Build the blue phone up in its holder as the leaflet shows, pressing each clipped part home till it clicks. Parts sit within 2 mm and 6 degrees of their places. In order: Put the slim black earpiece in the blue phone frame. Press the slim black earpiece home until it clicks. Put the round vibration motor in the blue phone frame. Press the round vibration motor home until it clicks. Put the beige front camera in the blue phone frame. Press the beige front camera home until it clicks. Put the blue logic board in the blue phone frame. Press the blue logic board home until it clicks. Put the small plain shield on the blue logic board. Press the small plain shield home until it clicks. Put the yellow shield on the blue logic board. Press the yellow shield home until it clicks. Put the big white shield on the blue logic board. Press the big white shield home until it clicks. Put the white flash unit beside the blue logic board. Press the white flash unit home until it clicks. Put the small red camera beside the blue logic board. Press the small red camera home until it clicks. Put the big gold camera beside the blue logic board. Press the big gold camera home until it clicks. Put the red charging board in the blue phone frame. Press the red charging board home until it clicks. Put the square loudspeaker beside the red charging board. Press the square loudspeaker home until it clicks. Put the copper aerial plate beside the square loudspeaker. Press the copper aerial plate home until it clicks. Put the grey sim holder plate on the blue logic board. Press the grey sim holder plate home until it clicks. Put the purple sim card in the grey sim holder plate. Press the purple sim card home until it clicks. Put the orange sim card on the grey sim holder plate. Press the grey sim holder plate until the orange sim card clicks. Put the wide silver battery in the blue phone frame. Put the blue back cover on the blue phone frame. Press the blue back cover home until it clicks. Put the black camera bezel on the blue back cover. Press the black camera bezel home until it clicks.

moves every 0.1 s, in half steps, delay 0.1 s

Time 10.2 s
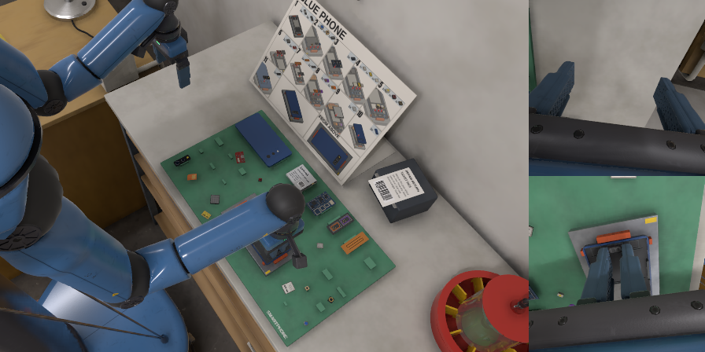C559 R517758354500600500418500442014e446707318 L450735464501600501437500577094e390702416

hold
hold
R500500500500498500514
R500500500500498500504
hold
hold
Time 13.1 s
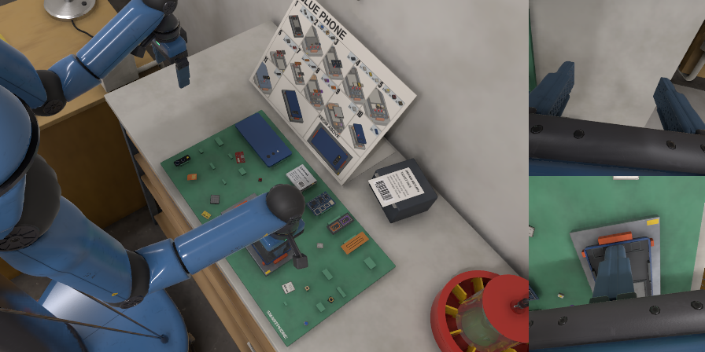C559 R518758353501600500419501442000e446707318 L450735464501600501437500577094e390702416

hold
R498496500501500502516
R499488496501504502500
R508488485500518500500
R514494468500534500500
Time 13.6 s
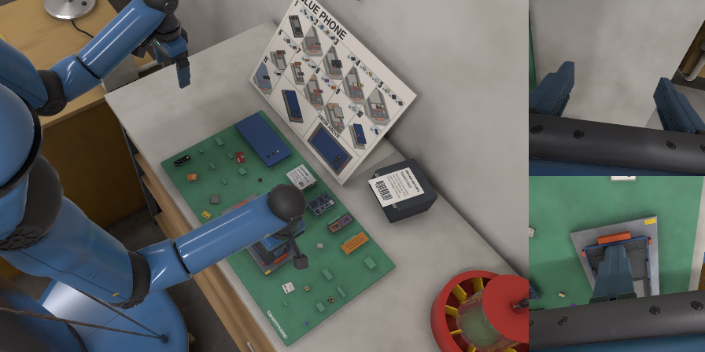C559 R518756352500600500415500447000e446707318 L450736465501600501437500577094e390702416

R520496449500554500500
R526500434500570500500
R529504429500576500500
R531508429498576500500
R531508431498576500500
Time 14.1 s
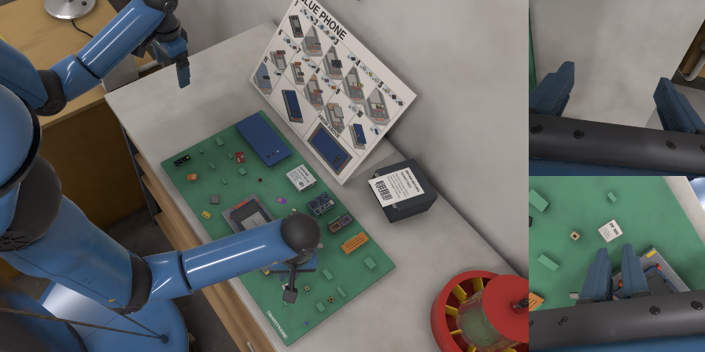C559 R525757335500600500400500508016e448707315 L450735464501600501437500577094e390702416

R531506431500576500500
R529506429500576500500
R529506431498574500500
R524506444498560500500
R517504463498542500500
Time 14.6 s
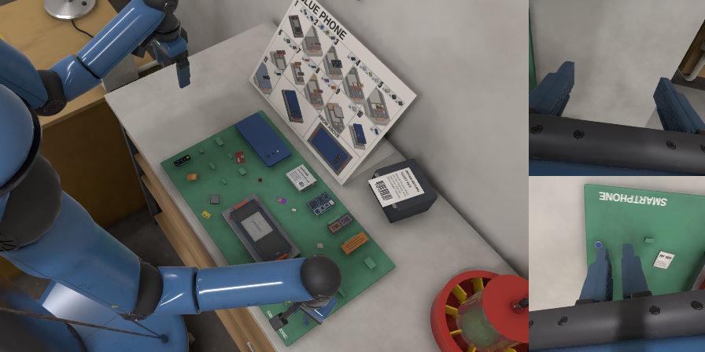C559 R532759317500600500426500567016e452706313 L450735464501600501437500577094e390702416

R507502481498522500500
R501500494
hold
R500500500500500500500
R500502500
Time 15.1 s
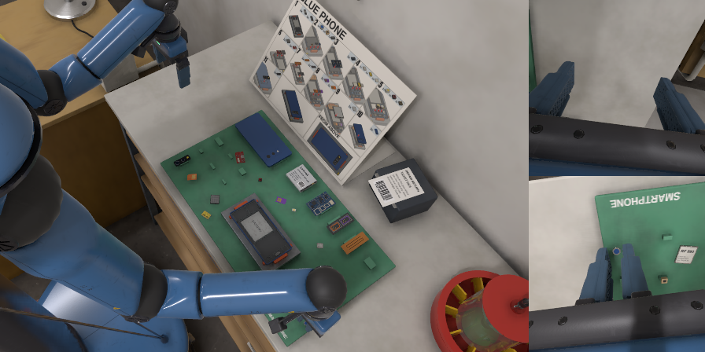C559 R534760314500600500436500577016e454705312 L450735465501600501437500577094e390702416

R500510500
R498518500
R498518500
R500512500
R500506502
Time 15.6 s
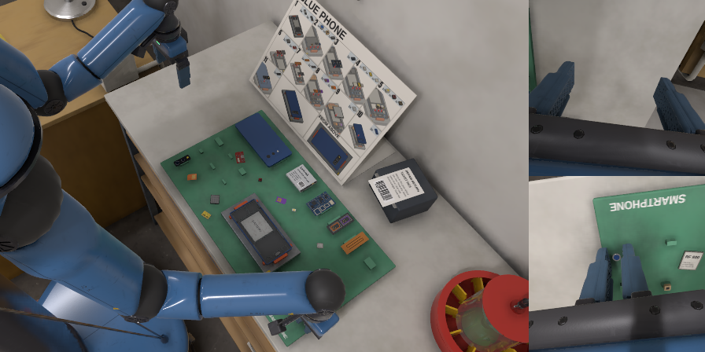C559 R534763314500600500436500577016e454705312 L450735464501600501437500577094e390702416

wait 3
R500502500500500500495
hold
hold
R500502500500500500505
hold
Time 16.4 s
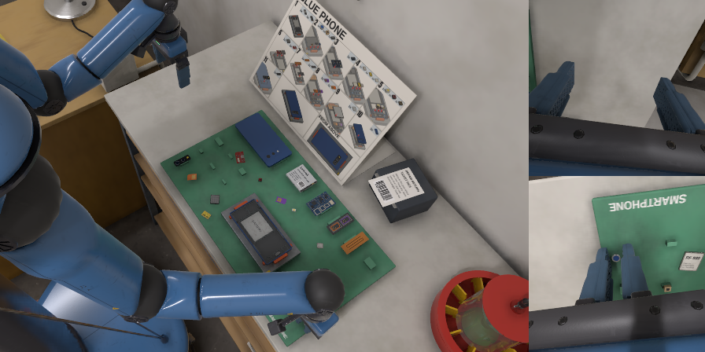C559 R534763314500600500436500577011e454705312 L450735464501600501437500577094e390702416

hold
hold
hold
hold
hold
R500502500500500500497
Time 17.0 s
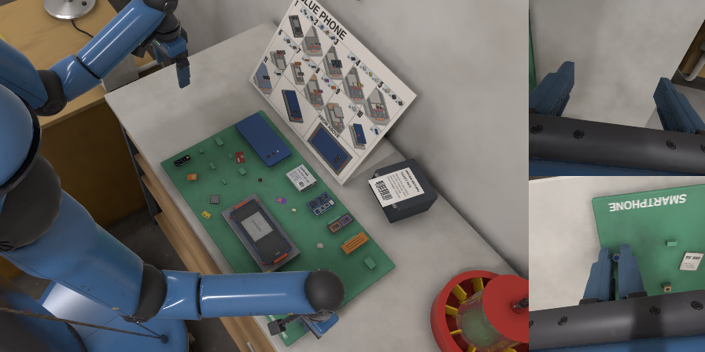C559 R534763314500600500436500577011e454705312 L450735464501600501437500577094e390702416

hold
hold
hold
hold
hold
R500502500500500500497
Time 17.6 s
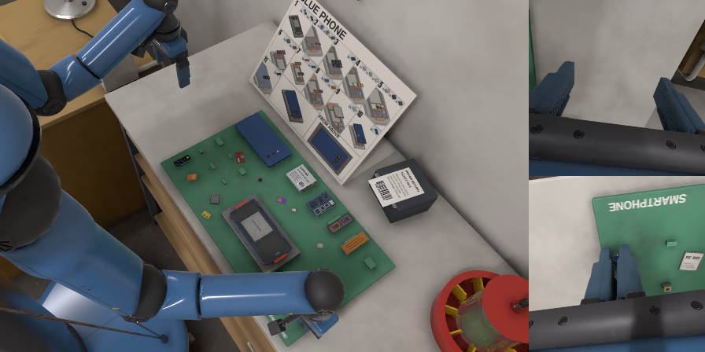C559 R534763314500600500436500577008e454705312 L450735464501600501437500577094e390702416

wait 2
R500494500
R500486502
R495482519
R488482540500502500500
R480484565500504500500
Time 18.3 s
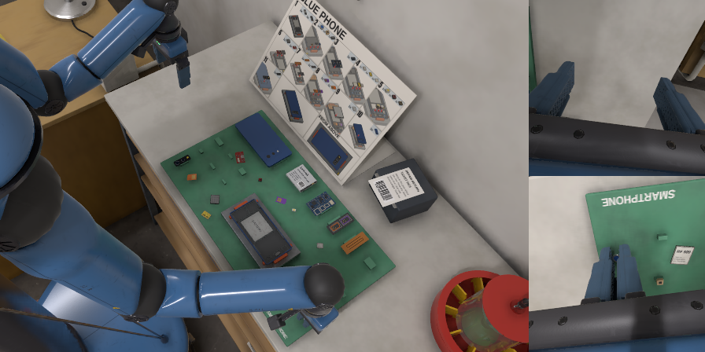C559 R533761317500600500436500577008e454706312 L450735464501600501437500577094e390702416

R476484585500504500500
R474482591500504500500
R474484591500506500500
R474492591502506500500
R477498589502504500500
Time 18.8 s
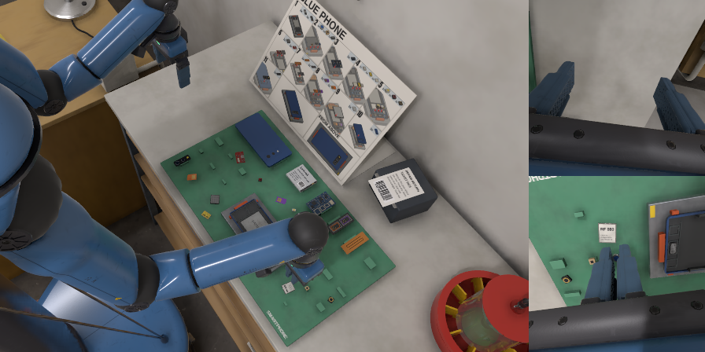C559 R526756343501600499440501580008e450706317 L450735465501600501437500577094e390702416

R481500572
R486502550502502500500
R494502527
R498500508
hold
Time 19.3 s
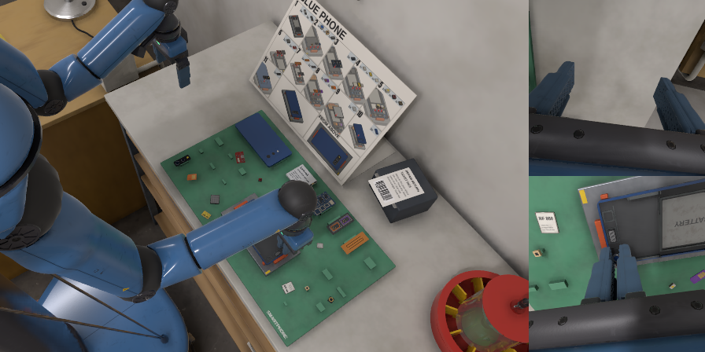C559 R523757355500600500442500581008e451706320 L450736465501600501437500577094e390702416

hold
hold
hold
R498502500
R498506500
R498506500
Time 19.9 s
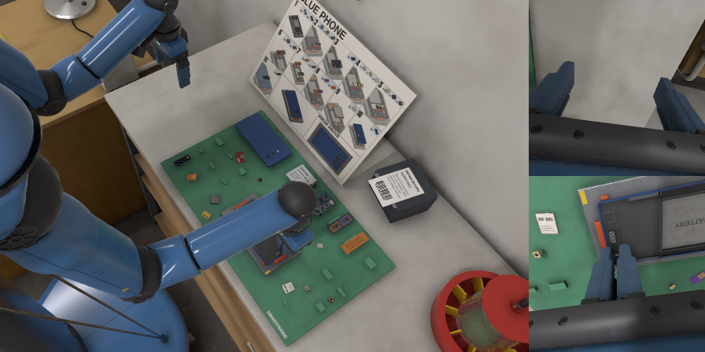C559 R523757355500600500442500581008e451706320 L450735465501600501437500577094e390702416

R498504500
hold
hold
hold
R500500500500500500505
hold
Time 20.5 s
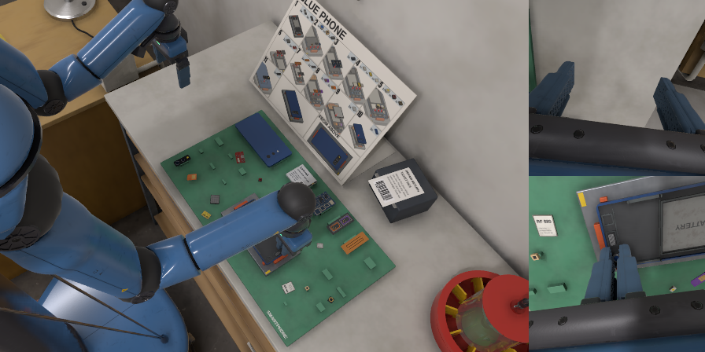C559 R522758355500600500442500581008e451706320 L450735464501600501437500577094e390702416

hold
hold
hold
hold
R500496500
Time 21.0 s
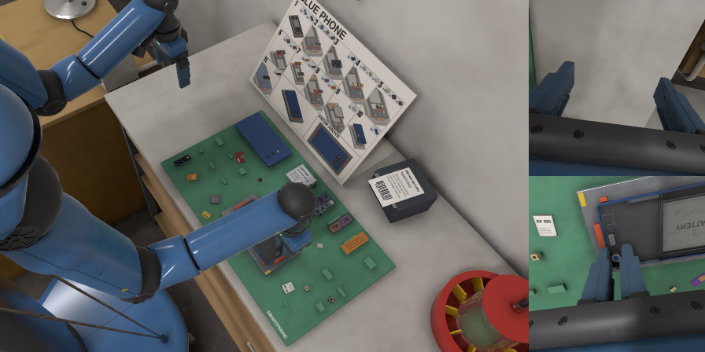C559 R522758355500600500442500581013e451706320 L450735464501600501437500577094e390702416

R500492500
R500492500
hold
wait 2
R500500498500500500486
hold
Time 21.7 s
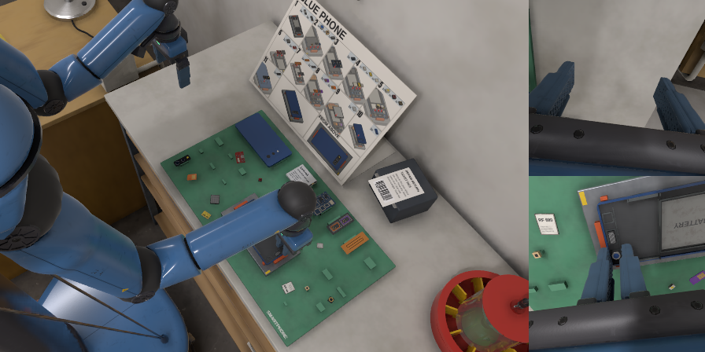C559 R522757355500600500442500581013e451706320 L450735464501600501437500577094e390702416

hold
hold
hold
hold
hold
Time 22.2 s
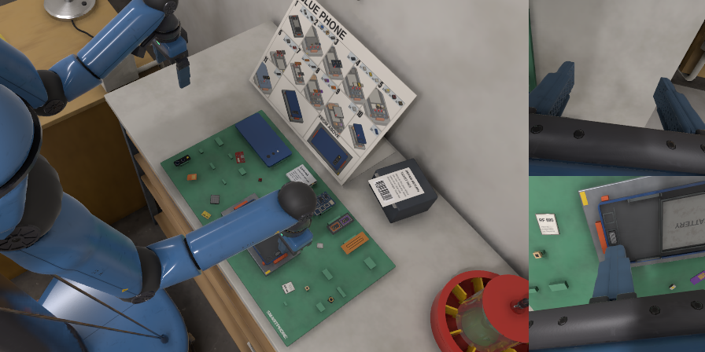C559 R523757355500600500442500581000e451706320 L450735464501600501437500577094e390702416

R501498502
R503500503
R501504502
R500508500
R500512500
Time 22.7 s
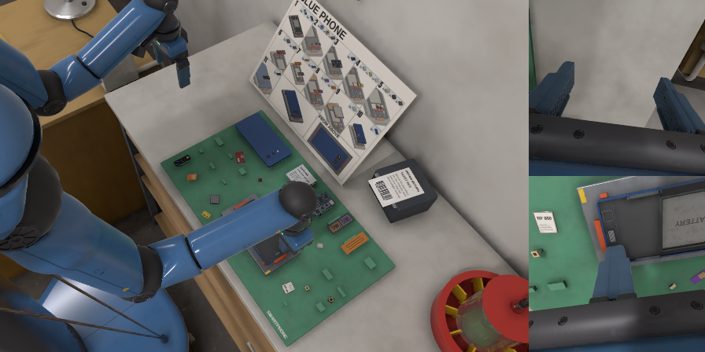C559 R523758355500600500442500581000e451706320 L450735464501600501437500577094e390702416

R500510500
hold
hold
hold
R500494500500500502515
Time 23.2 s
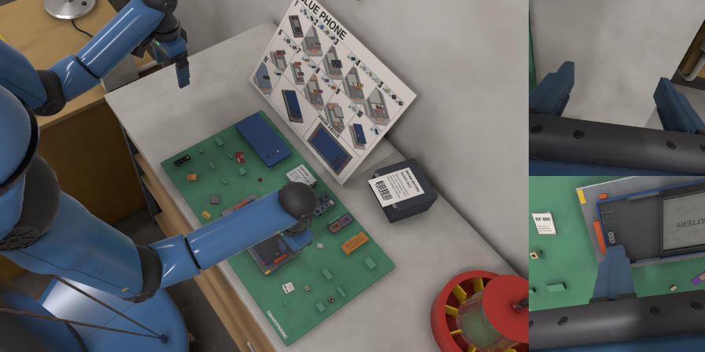C559 R523758355500600500442500581000e451706320 L450735464501600501437500577094e390702416

R501482496
R510482486
R515492471
R524500452
R531504438
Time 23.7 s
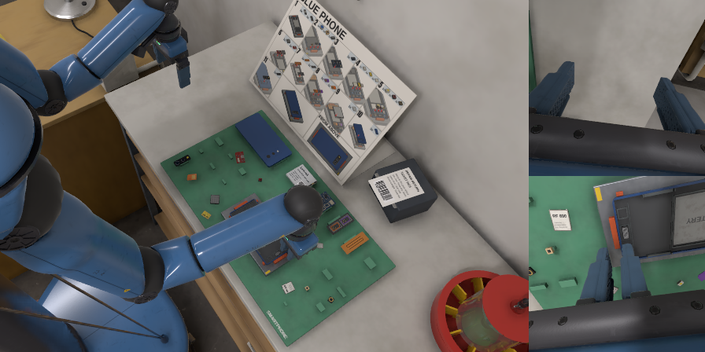C559 R526756349500600500442500581015e453705319 L450735465501600501437500577094e390702416

R537506433
R536506435499502498500
R529506449
R517506463
R509502481500500500500
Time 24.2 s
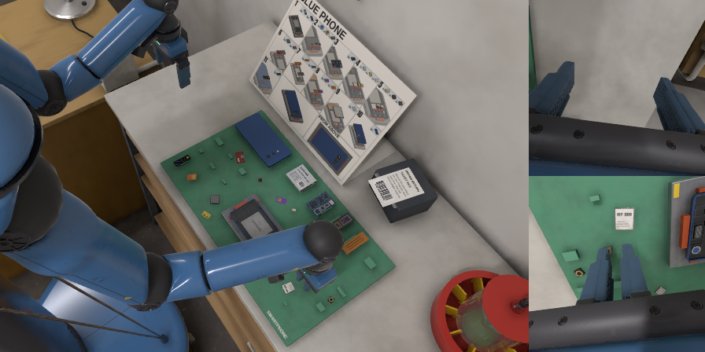C559 R534757333500600500442500582015e456705316 L450735464501600501437500577094e390702416

R503500495
hold
hold
R500508500
R498518500
R498516500
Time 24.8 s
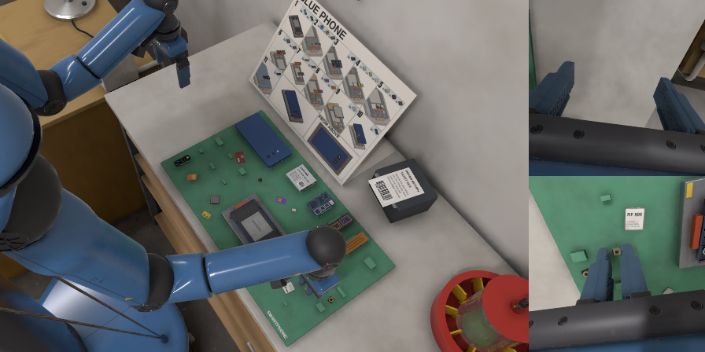C559 R535759332500600500442500582015e457705316 L450735464501600501437500577094e390702416

R500510500
hold
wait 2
R500500500500500500494
hold
hold
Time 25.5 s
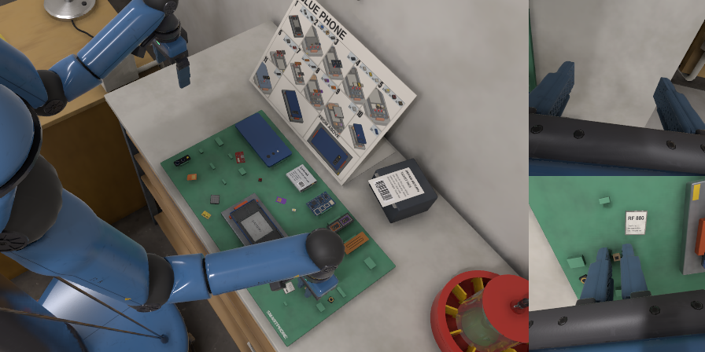C559 R535761332500600500442500582015e457705316 L450735464501600501437500577094e390702416

R498498500500500500504
hold
R500500500
hold
hold
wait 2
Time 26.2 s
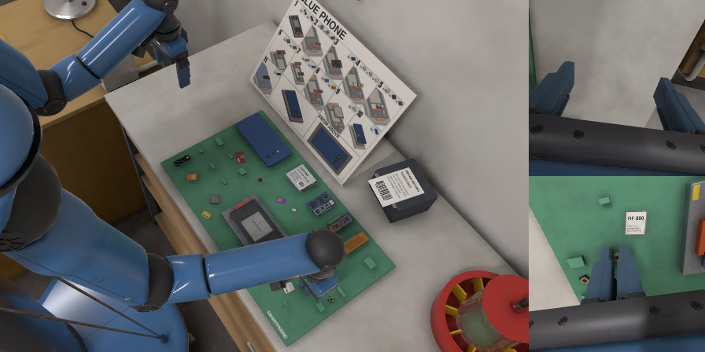C559 R535761332500600500442500582009e457705316 L450735464501600501437500577094e390702416

R500498500500500500503
R500500500500500500503
R500500500500500500495
hold
hold
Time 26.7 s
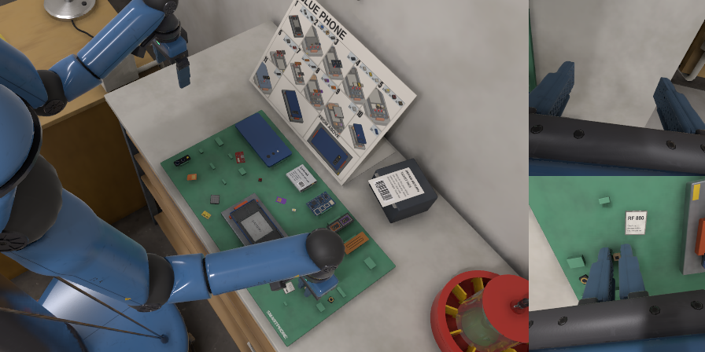C559 R535761333500600500442500582007e457705316 L450735464501600501437500577094e390702416

hold
hold
R498500500500500500497
hold
hold
R500492500
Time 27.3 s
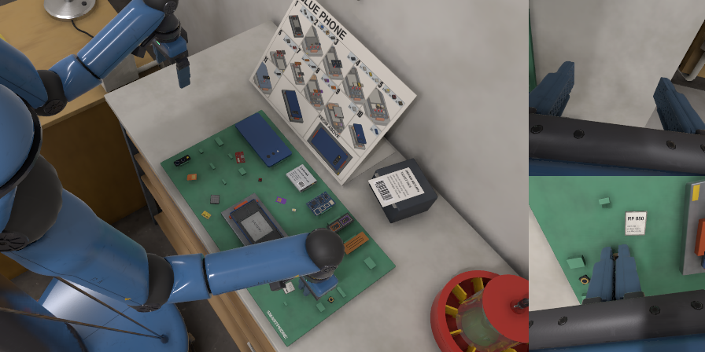C559 R535761332500600500442500582007e456705316 L450735464501600501437500577094e390702416

R498484501
R487484511
R472488522
R455488533
R443486542
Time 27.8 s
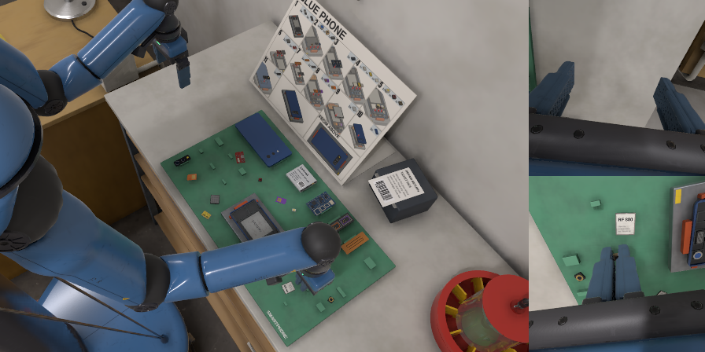C559 R530758336500600500442500582007e452706317 L450735464501600501437500577094e390702416

R436490546
R440496545
R452500536
R465502525
R483502512
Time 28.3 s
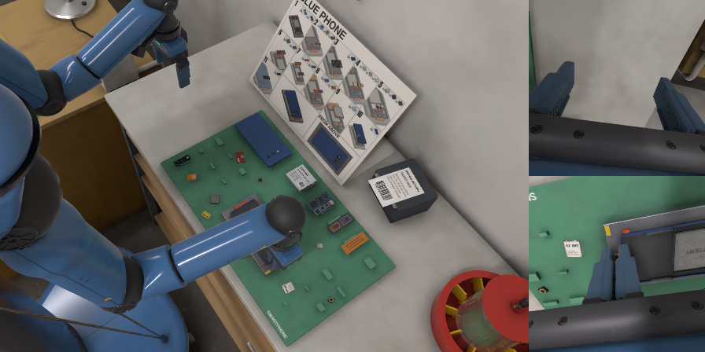C559 R515756347500600500442501582007e442707316 L450735465501600501437500577094e390702416

R497500503
R500500500
hold
hold
R500504500500498500500
R500508500
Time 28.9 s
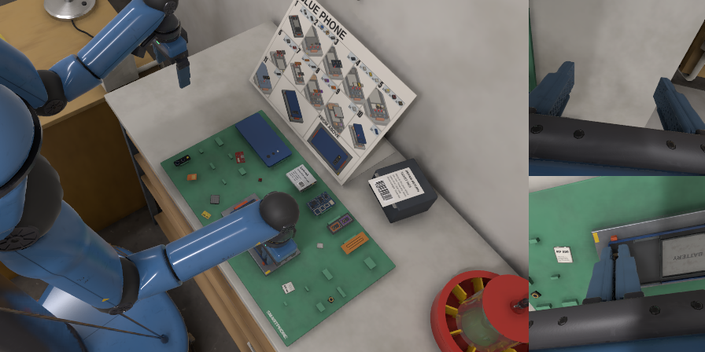C559 R514756348500600500442500582007e442707315 L450735464501600501437500577094e390702416

R500506500
R500504500
hold
hold
hold
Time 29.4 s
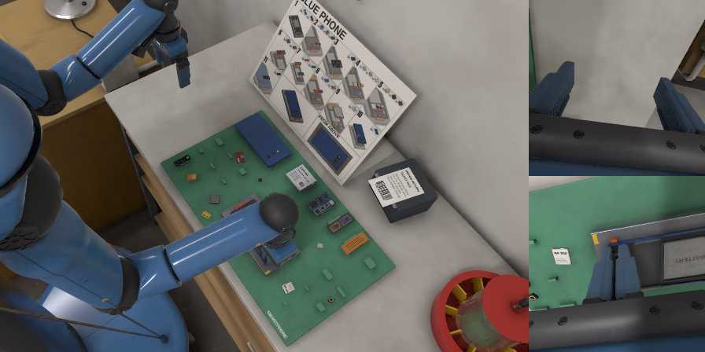C559 R514758348500600500442500581007e442707315 L450735464501600501437500577094e390702416

R500500500500500500505
hold
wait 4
R498496500
R498492500
R500492500
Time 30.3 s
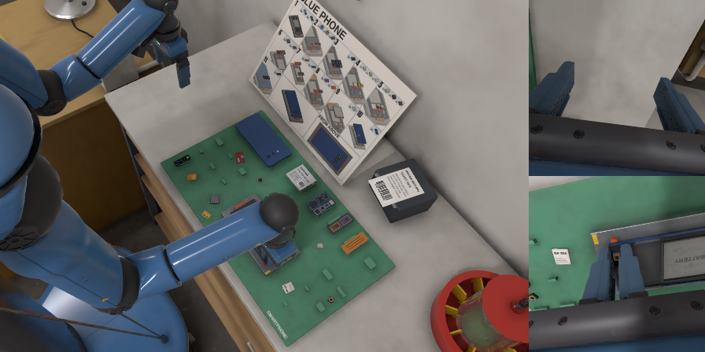C559 R514757348500600500442500581012e442707315 L450735464501600501437500577094e390702416

hold
R500498500
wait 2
R500498500500500500488
hold
R500500500
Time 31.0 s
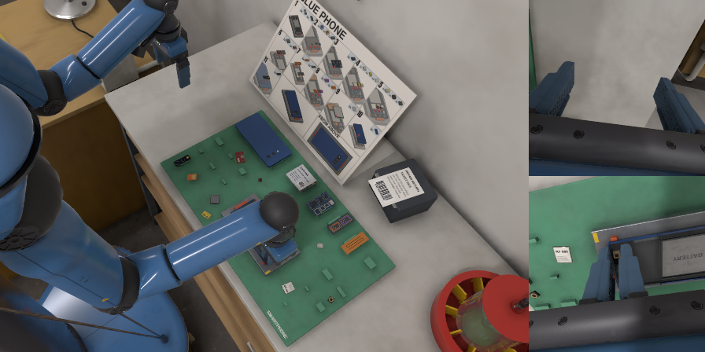C559 R514756349500600500442500581006e442707316 L450735464501600501437500577094e390702416

hold
hold
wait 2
R500504500
R500508500
R500512500
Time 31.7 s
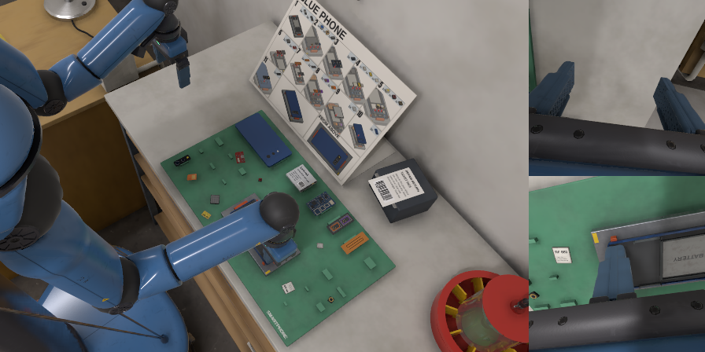C559 R514757349500600500442500581000e442707316 L450735464501600501437500577094e390702416

R500510500
hold
hold
hold
hold
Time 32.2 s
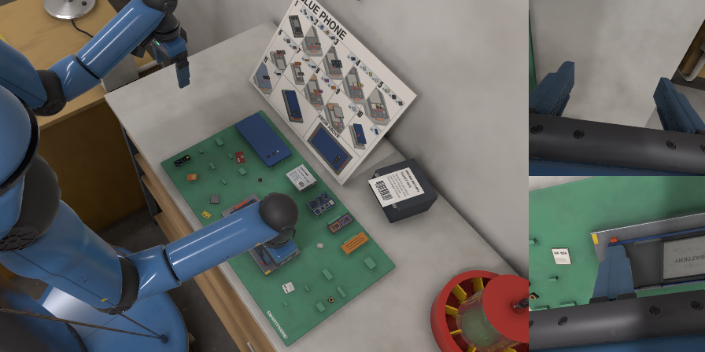C559 R514758349500600500442500581000e442707316 L450735464501600501437500577094e390702416

hold
R500494500500500500540
R501484502500504500540
R513484513500518500540
R528492527500536500540
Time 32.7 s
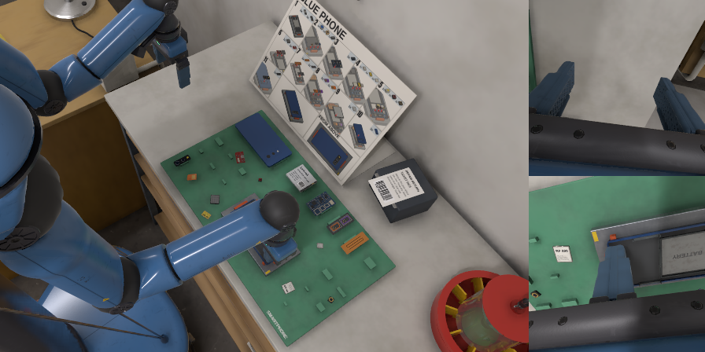C559 R515755350500600500447500585000e443707316 L450735464501600501437500577094e390702416

R544498541500556500540
R557500555500574500540
R562498560500580500540 L500500500
R562498560500580500532
R562502558500582498500
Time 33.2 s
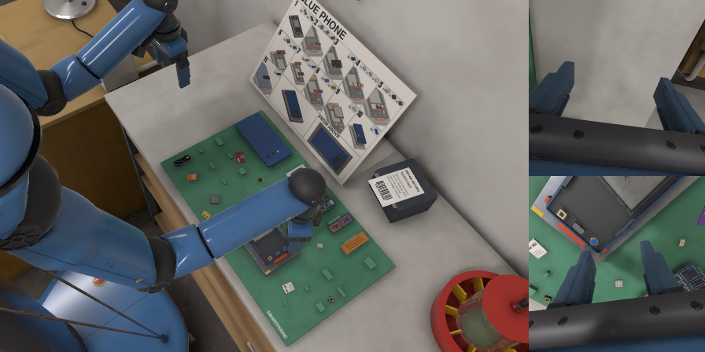C559 R531755364499600499512501599068e461702327 L450735464501600501437500577094e390702416

R562504558500582498500
R560506559502580499500
R558506557502578499500
R549506546500564500500
R535504533500546500500
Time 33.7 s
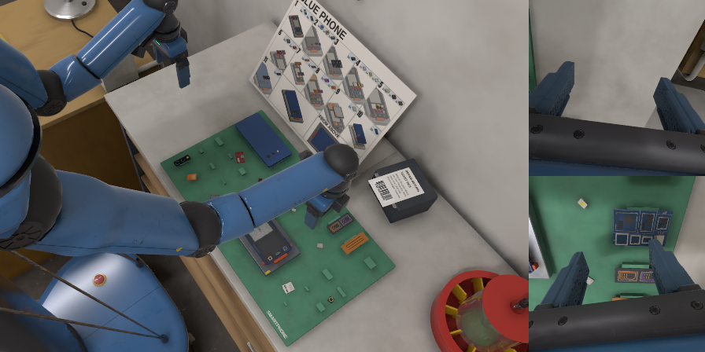C559 R547757380499600499575501566071e479690339 L450735464501600501437500577094e390702416

R517502516500524498500
hold
hold
hold
R500500500
